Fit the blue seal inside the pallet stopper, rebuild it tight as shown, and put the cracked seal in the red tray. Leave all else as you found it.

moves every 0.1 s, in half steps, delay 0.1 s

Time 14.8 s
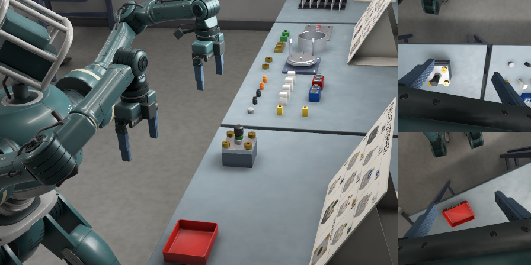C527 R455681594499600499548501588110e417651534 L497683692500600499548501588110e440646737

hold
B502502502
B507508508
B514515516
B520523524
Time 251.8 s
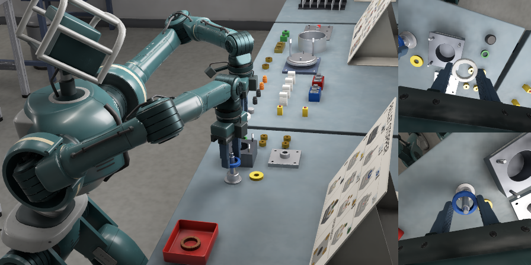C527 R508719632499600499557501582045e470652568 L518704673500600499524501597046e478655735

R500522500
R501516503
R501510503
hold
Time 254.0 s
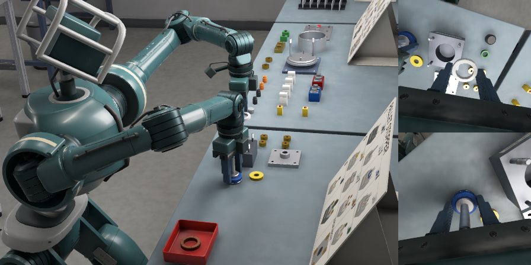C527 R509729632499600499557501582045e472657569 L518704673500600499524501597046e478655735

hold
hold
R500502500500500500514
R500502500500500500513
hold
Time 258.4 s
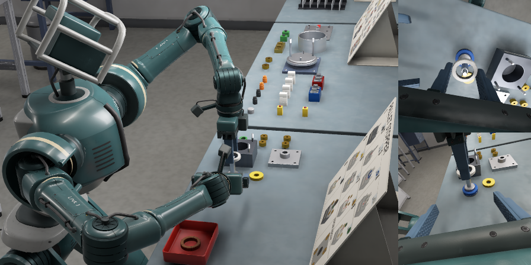C527 R502715611515536592599501484105e442686506 L508715633500600499524501597046e494645705

R504508502514514498500 L500532500
R502504501508508497500 L500530500
L500528500
L498524499
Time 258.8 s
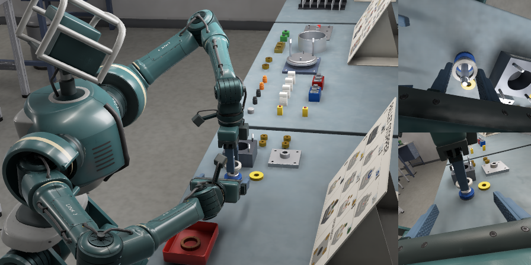C527 R503716611522529593597501477105e440691505 L508722633500600499524501597046e496647704

L498518499
hold
L500502500
hold
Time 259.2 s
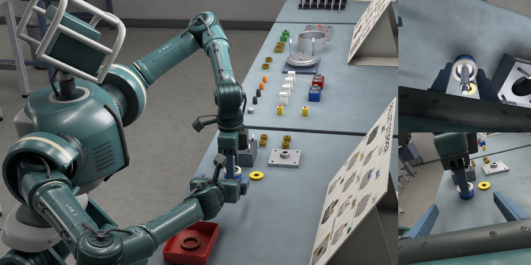C527 R503716611522529593597501477105e440690505 L508724633500600499524501597046e496648703

hold
L500502500
hold
L502504501
L502506501
L500506500
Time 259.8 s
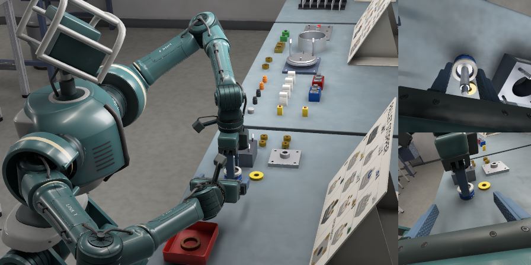C527 R503716611522529593597501477105e440690505 L508725633500600499524501597046e496648703

L500506500
L500506500
L500504500
L500504500
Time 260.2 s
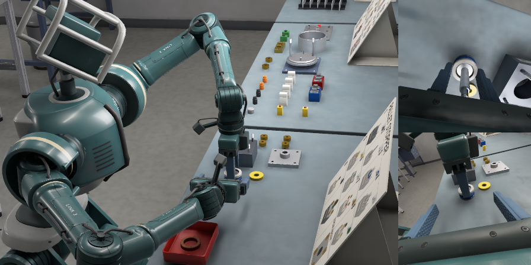C527 R503716611522529593597501477105e440690505 L508726633500600499524501597046e497649703

L500504500
L500504500
hold
L500502500
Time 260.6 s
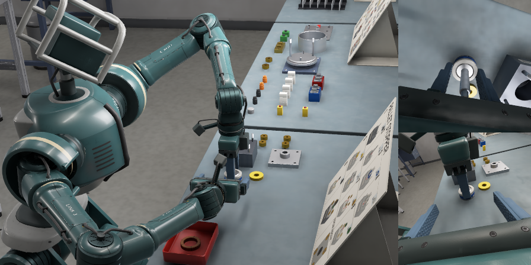C527 R503716611522529593597501477105e440690505 L508727633500600499524501597046e497649703

hold
hold
L500502500500500500514
L500502500500500500512
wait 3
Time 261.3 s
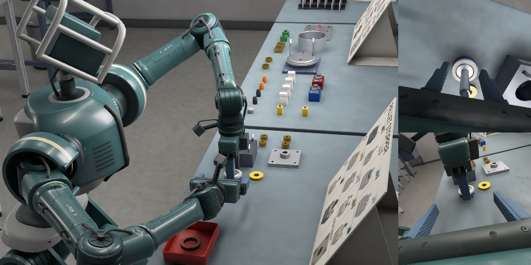C527 R503716611522529593597501477105e440690505 L508727633500600499524501597058e497649703

hold
L500494500
L501488503
L502484501
L503480499
L514480498
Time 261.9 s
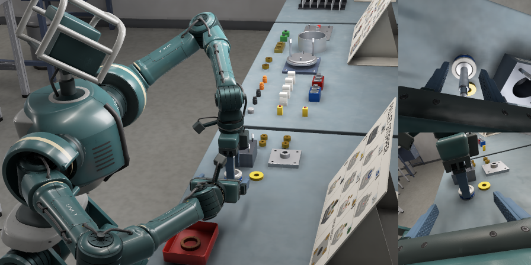C527 R503716611522529593597501477105e440690505 L508725633500600499524501597058e496648704

L527484500e502504501
L535492502
L540498505
L541504507
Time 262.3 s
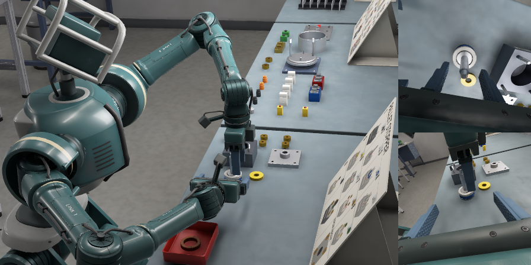C527 R503716611522529593597501477105e440690505 L514722633500600499524501597058e497649703

L540508509500500500490
L536514509
L528518507
L514522503
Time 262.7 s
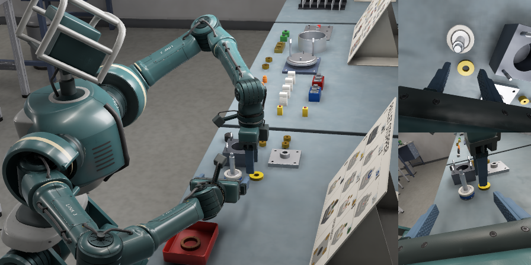C527 R503716611522529593597501477105e440690505 L522724635500600499524501597048e498651703

L504522500
L500522500
L500520500
L500516500
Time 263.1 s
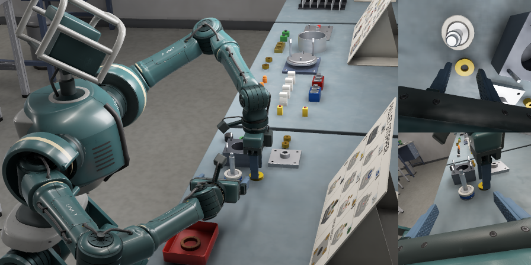C527 R503716611522529593597501477105e440690505 L524729635500600499524501597048e499653702

L500510500
L500506500
hold
hold
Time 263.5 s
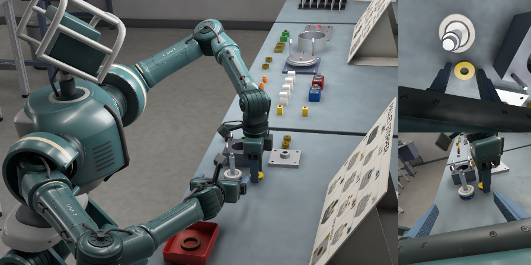C527 R503716611522529593597501477105e440690505 L524731635500600499524501597048e499654702

hold
L500500500500500500460
L500500500500500500460
L500500500500500500460
L500500500500500500462
